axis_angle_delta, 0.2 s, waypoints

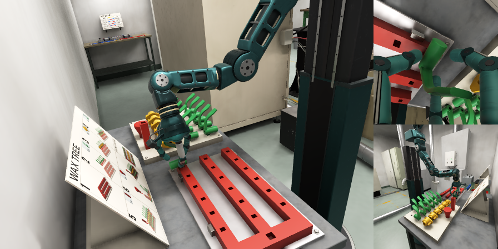R 536 24 924, -2 -15 -99, 1 -99 15, 48, tips 0 -32 152, 29 16 153, -28 16 153. Base. Camera 688 685 1369, -26 -86 -44, -93 34 -13

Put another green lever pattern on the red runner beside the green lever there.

position: -1.5 -0.6 4.3; rotation: -0.22 -0.65 0.73 12.5; gripper: 4.9; thumb: 0.0 0.0 0.0; index: 0.0 0.0 0.0; middle: -0.1 0.1 0.1
base: 0.0 0.0 0.0
